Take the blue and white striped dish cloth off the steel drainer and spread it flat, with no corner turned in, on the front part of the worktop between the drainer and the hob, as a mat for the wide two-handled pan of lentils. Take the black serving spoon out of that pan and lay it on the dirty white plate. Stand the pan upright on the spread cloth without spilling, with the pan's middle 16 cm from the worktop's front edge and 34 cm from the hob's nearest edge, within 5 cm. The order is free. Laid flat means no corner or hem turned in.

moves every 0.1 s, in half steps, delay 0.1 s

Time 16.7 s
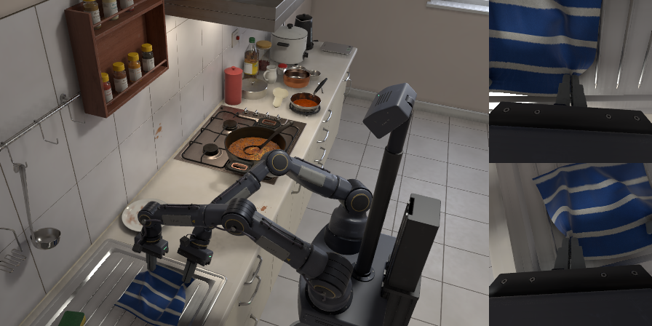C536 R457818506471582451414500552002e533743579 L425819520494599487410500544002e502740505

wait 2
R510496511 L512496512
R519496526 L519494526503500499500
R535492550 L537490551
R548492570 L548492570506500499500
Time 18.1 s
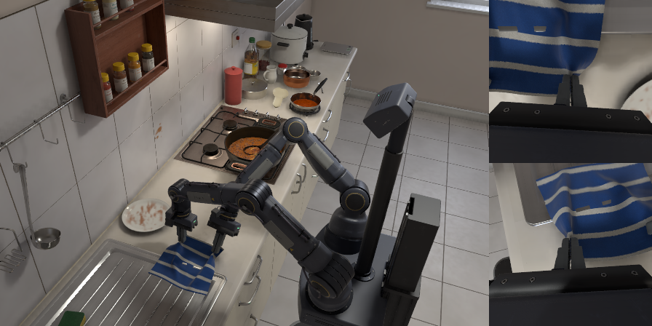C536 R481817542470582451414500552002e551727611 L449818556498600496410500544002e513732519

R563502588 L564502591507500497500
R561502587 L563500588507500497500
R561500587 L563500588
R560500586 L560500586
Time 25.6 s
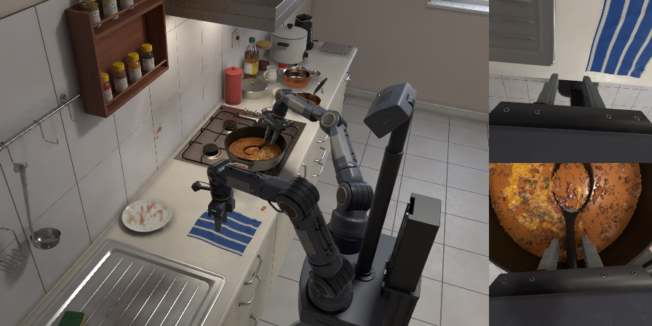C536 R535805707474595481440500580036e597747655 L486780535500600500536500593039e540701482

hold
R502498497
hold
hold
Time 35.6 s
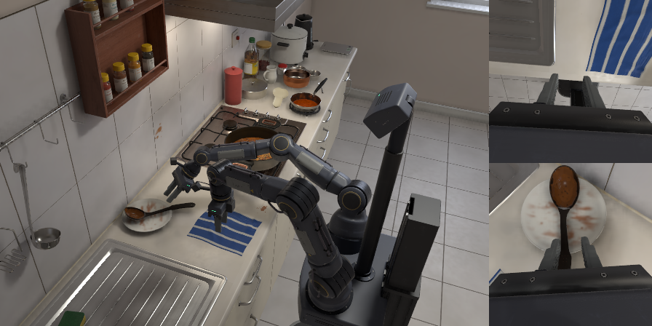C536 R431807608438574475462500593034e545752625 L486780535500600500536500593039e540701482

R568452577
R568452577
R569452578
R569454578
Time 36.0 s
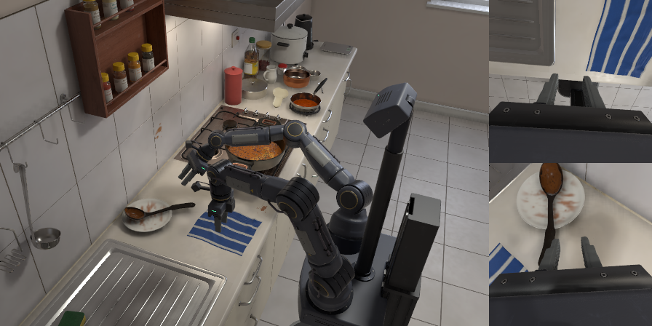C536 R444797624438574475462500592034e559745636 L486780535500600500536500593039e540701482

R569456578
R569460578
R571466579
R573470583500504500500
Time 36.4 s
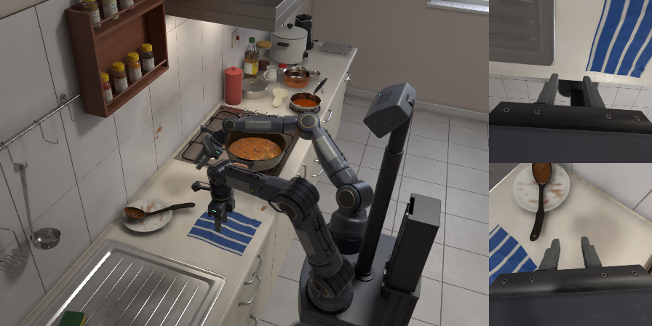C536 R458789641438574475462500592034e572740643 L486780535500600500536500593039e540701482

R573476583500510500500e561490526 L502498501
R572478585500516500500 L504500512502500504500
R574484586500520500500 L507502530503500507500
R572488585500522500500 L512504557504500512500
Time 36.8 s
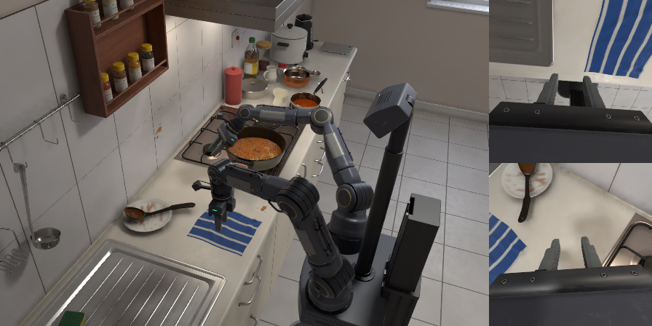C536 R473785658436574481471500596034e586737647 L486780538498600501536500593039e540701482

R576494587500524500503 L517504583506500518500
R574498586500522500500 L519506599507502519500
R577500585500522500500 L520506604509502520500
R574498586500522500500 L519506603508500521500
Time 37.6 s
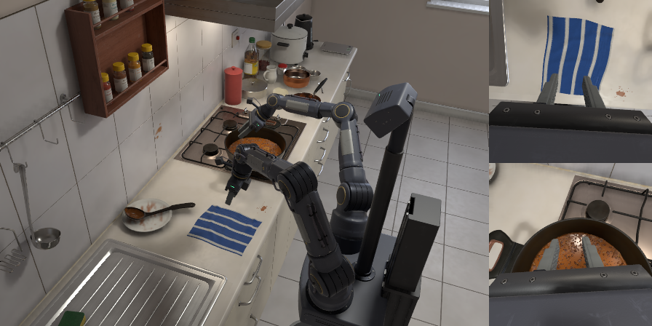C536 R502785692433574501501500600037e605733648 L493783576474596510536500593039e541702501

R575498584500522500500 L520504601508500521500
R577498585500522500500 L519504603508500521500
R575500584500522500503 L520504601508502521500
R575500584502524501500 L520504601509502520500e521534576
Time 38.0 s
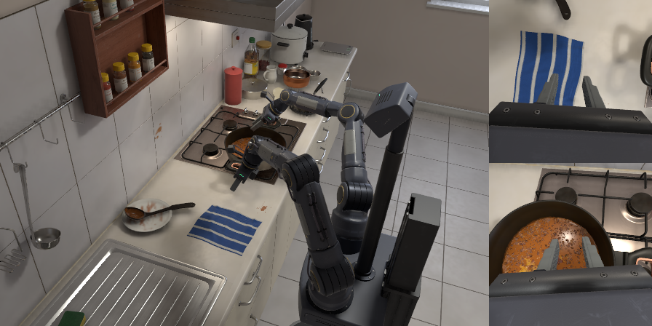C536 R517785710434574511517501599037e612734649 L497784598460590515536501593039e545706517

R578500586503524499500 L520506604509500520500e523540580
R578504583501522498500 L518508600509500520500e526546580
R576508582500520500500 L520512601507500519500
R573516580500512500500 L521516595505500510500
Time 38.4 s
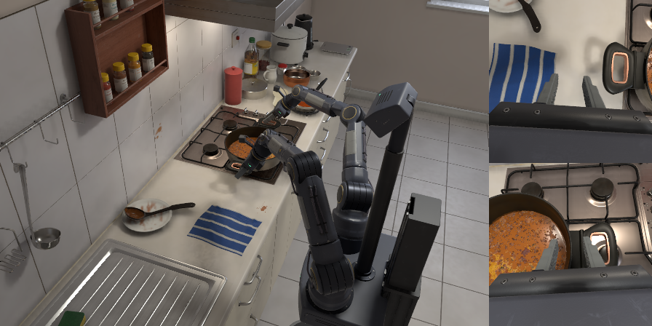C536 R535787730437574523534500594040e616738651 L501786622447582520536501593039e552717537

R568518573 L521520588
R551518555 L516518566502502501500
R533512534 L511514542
R516504512 L506504518
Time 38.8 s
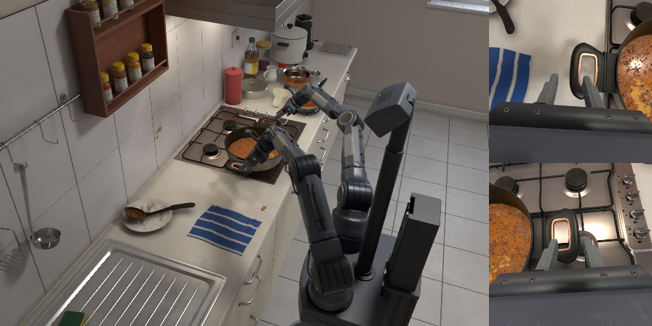C536 R545790742438574524536500593040e615746655 L504790636445581521536500593039e554727547

hold
R502496497
hold
hold
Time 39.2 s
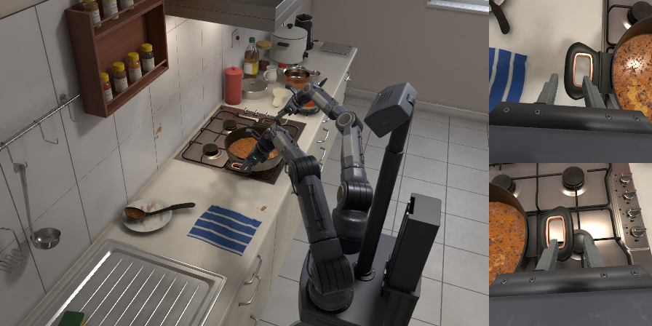C536 R546791743438574524536500593040e614748656 L504790638445581521537500593039e554729549

hold
hold
R500496496 L502498497
R499496494
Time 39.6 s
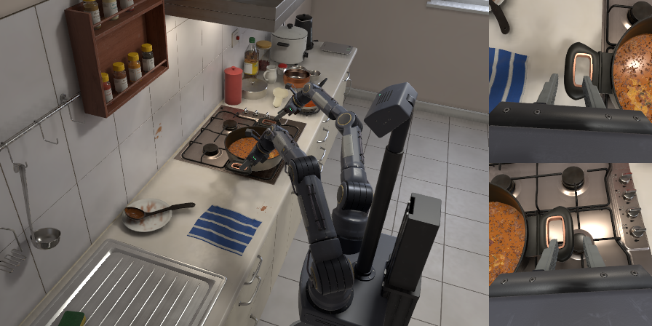C536 R546791743438574524536500593040e614748656 L504790638445581521537500593039e554729549

hold
hold
hold
R491510499 L491512499
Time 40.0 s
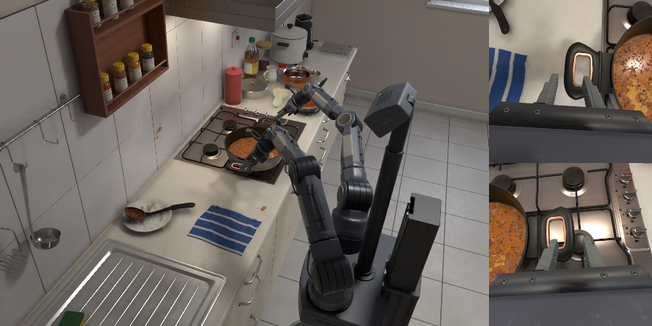C536 R546791743438574524536500593040e614748656 L504790638445581521537500593039e554729549

R480524502 L482528503500498500500
R465540507 L470546507
R460546511 L466550509
R466542509 L470546507
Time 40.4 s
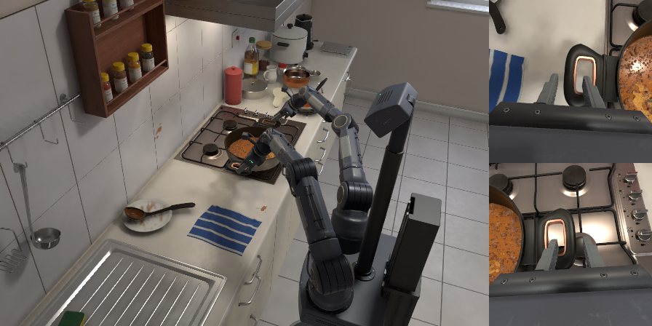C536 R540798745438574524536500593040e608754658 L499798639445581521536500593039e551735552

R477528507 L479530503
R488512500 L492514502
hold
hold
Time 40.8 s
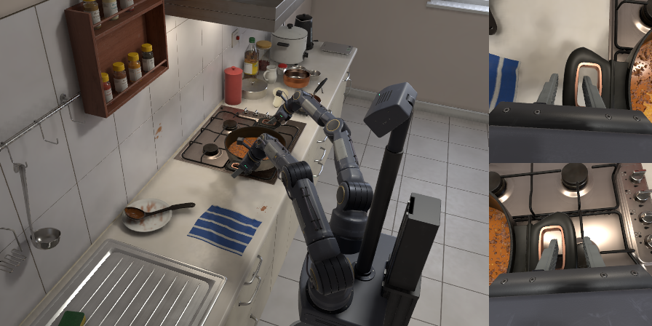C536 R536802746438574524536500593040e604758659 L496803641445581521536500593039e549739554

R502496497500500500460 L502498497500500500461
hold
L500498496
hold
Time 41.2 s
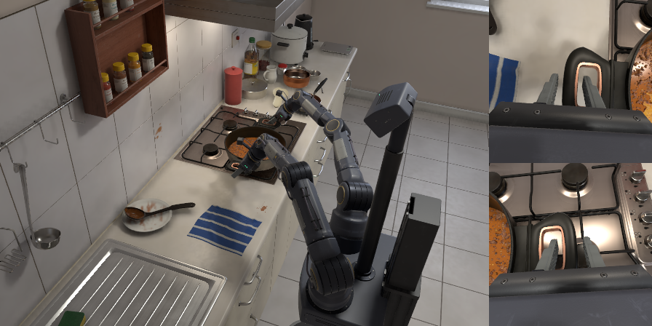C536 R536802746438575524536500593040e603758659 L496803641445581521536500593031e549739554

hold
L502498497
R504498498
hold
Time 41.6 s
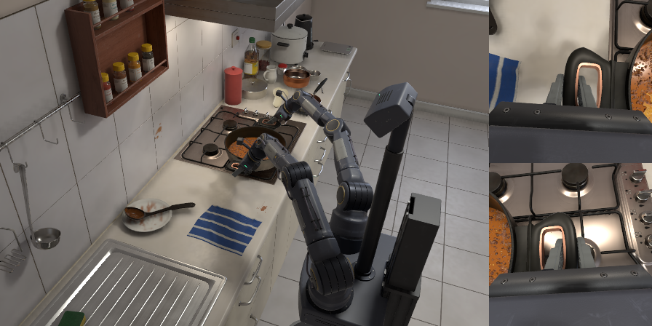C536 R536802746438575524536500593021e603758659 L496803641445581521535500593022e549739554

hold
hold
hold
hold
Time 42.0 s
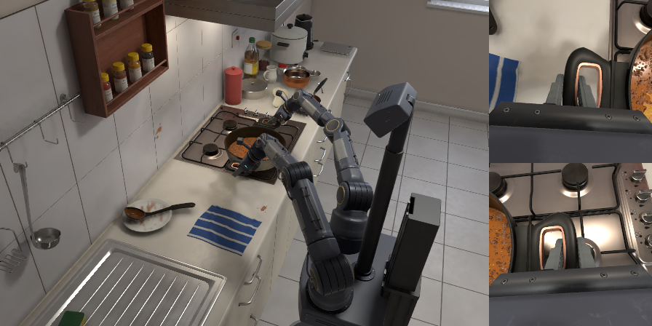C536 R536802746438575524536500593021e603758659 L496803641445581521535500594022e549739554

hold
hold
R504488498 L502486497
R503476495 L501474494
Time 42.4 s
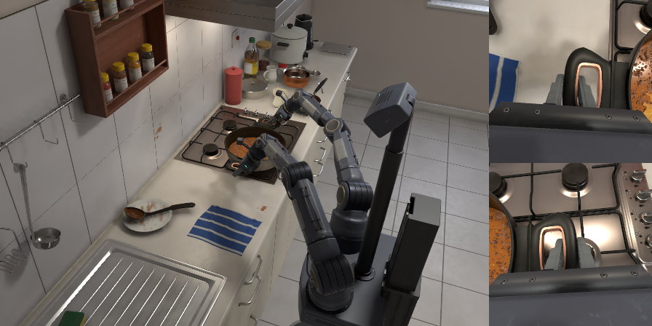C536 R536802746438575524536500593021e603758659 L496803640445581520535500594022e549739554

R501456487 L500456486
R496438472 L495442471
R490444447 L488448443
R485462425e557434476 L485466422
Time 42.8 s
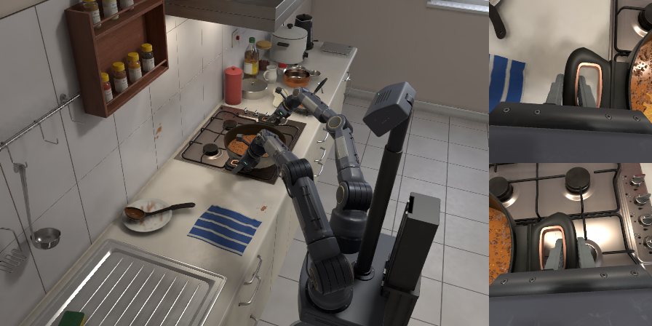C536 R535796743438575524536501593021e605753658 L495796637446582520535501594022e549735551

R479476405 L477480404
R475480393 L473486392
R471486383 L469492382
R471486383 L470492381
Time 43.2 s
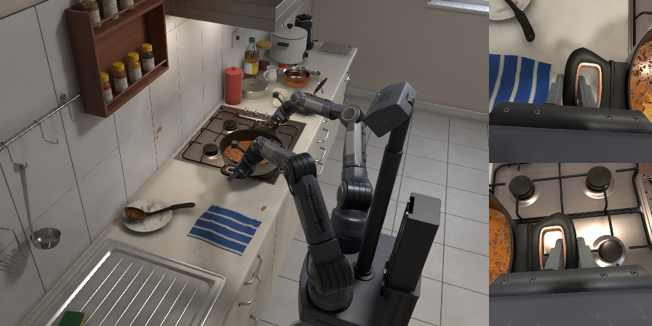C536 R530795724439575524537500593022e616738651 L490794619446581521536500593022e548720539

R472486386 L471492383
R470486385 L471492383
R470486385 L472494382499500502500e487464426
R470486385 L472494382e489468427
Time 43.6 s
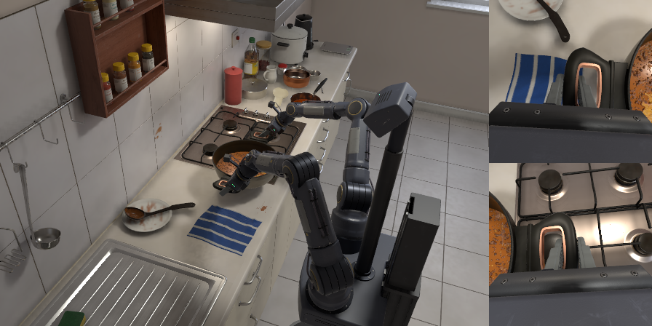C536 R524795701439575524537500593022e618724642 L484794596446581521536499593022e547709523

R470486385 L471494383
R470486385 L469492382
R468488384 L469494382
R469488387 L473494384
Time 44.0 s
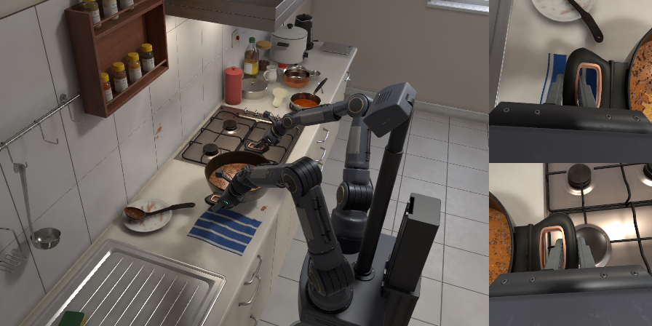C536 R518794678439575524537500593022e615713631 L477794572446581522536499593022e545702507

R470494389 L472500386
R471502388 L472508386
R472512400e462482470 L473516399
R477516420e462490479 L479522416
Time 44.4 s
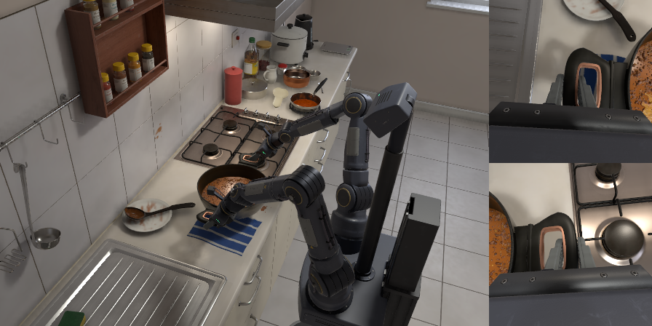C536 R512796656439575525537500593022e609706621 L471796550446581522536499593022e545699493

R481520432e459494479 L482524430
R485522441e456494475 L487524438
R487522445e458500481 L486524442
R491524450e468506499 L489522449
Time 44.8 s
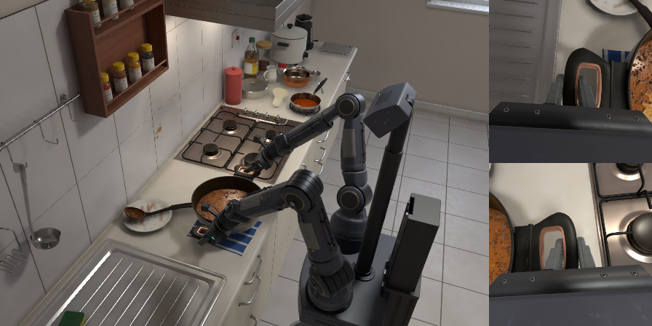C536 R507802641438575524536500593021e599703615 L467803536445581521535499593022e543700488

R493522458e479514515 L491522457
R496520469e482518522 L494520468
R497518479e484516523 L495520478
R498516487e485518521 L498518487
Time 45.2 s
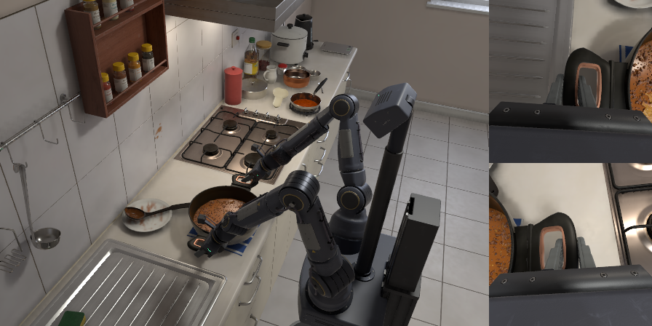C536 R506808634439575524537500593021e595706618 L465808529445581521536500593022e541701490

R501514494e488516519 L500516493
R504510498e492514514 L502514497
R501510498501498503518e492510514 L502514497499500502519
Re495506509
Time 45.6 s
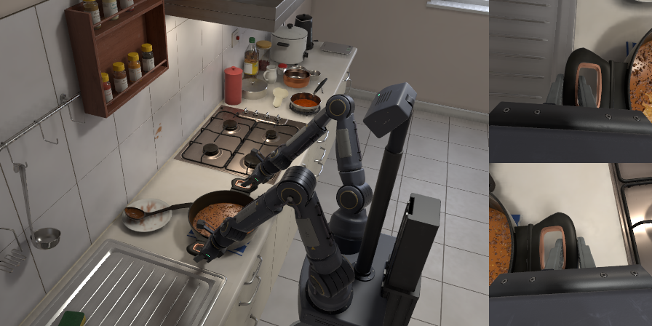C536 R505812634438575525537500593022e593708622 L465812528445581521536500593022e541702497

L503502499
hold
hold
hold
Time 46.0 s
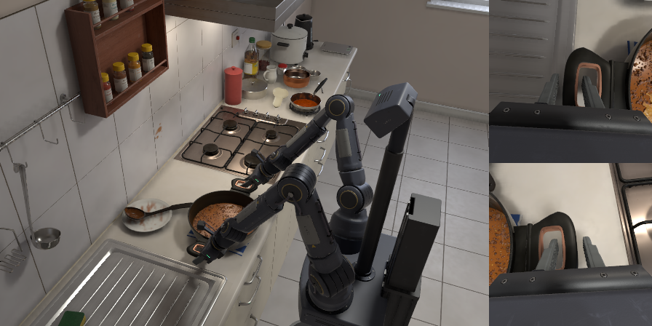C536 R505812634438574524536500593039e593709622 L465812528445581521536500593041e541702499

hold
hold
hold
hold
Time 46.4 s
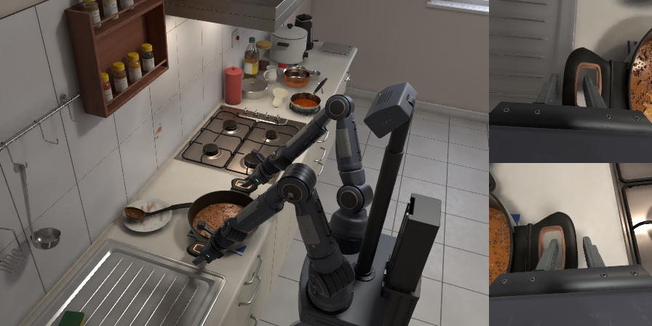C536 R505812634437574524536500593039e593709622 L465812528445581521536500593041e541702499

R502500501
R503500502
hold
hold
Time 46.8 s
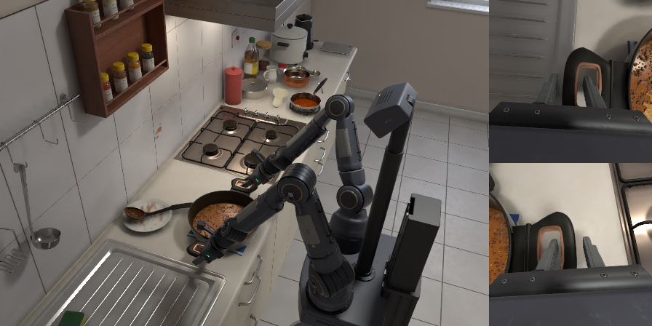C536 R505813634437574524536500593039e593709623 L465812528445581521536500593041e541702499

hold
R510488495 L509488496
R522474490 L519474493
R537454485 L532452487
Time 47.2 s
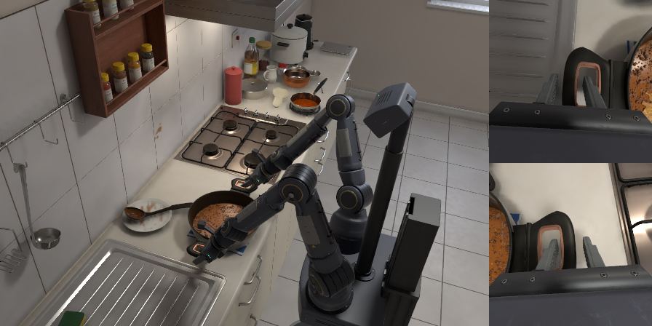C536 R506811634437574524536500593039e593708622 L466811528445581521536500593041e541702498

R544440485 L539438482
R539436491 L533434478
R529442499 L523442479
R521446504 L514446481
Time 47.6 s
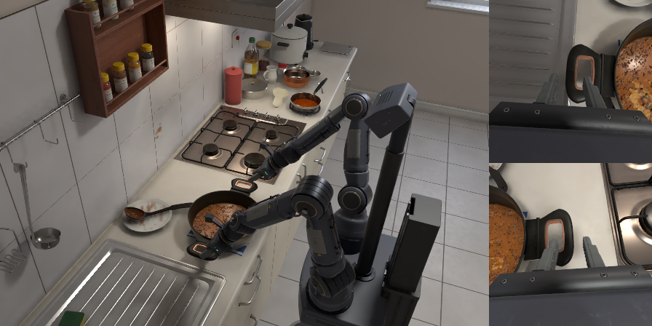C536 R515798632437574524536500593039e607701610 L473798524445581521536500593041e550698476

R521442508 L513442482
R523434509 L514436478
R523430512 L511432474
R519442507 L509444477
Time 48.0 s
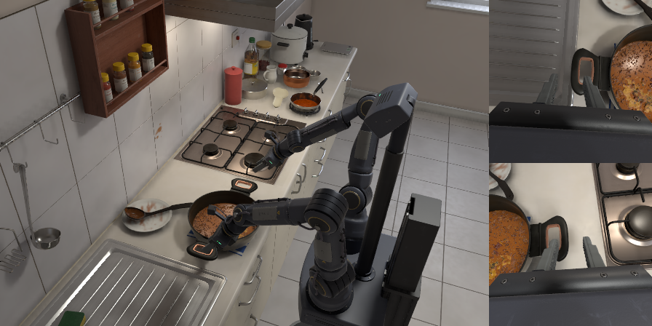C536 R518787634437574524536500593039e617699607 L475787520445581521536500593041e556698466

R513456506 L507458485
R506476501 L504478493
L502490497
hold
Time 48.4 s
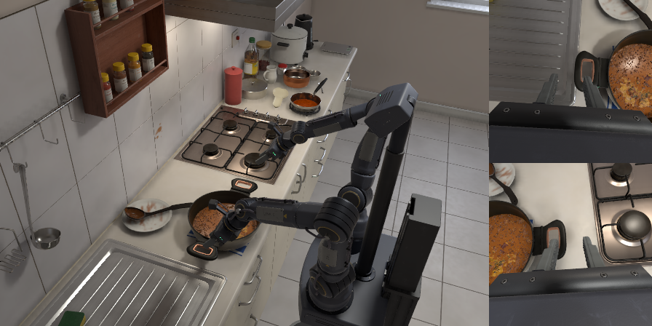C536 R520780635437574524536500593039e624699602 L476780517445581521536500593041e561698459

hold
hold
hold
hold
